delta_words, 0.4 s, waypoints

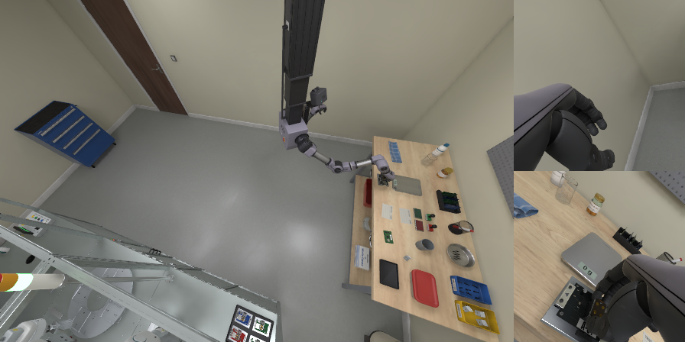R 945 1390 712, 0 100 0, 97 0 -23, 22, tips 15 31 124, 22 67 125, 5 68 125, -12 43 56, -28 40 50. L 596 1370 1569, 23 97 11, -86 26 -45, 29, tips 15 -25 124, 22 -69 125, 5 -69 125, -13 -69 122, -33 -70 109. Base. Camera 1594, -9 85 52, 99 11 0

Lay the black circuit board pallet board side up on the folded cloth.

R left 1 tipaway 0 close 15t504531487i499482494m500485493r500500500l500499501 L left 1 down 1 tipaway 0 close 1t500499500i500501500m500500500r500500500l500500500 B586524565
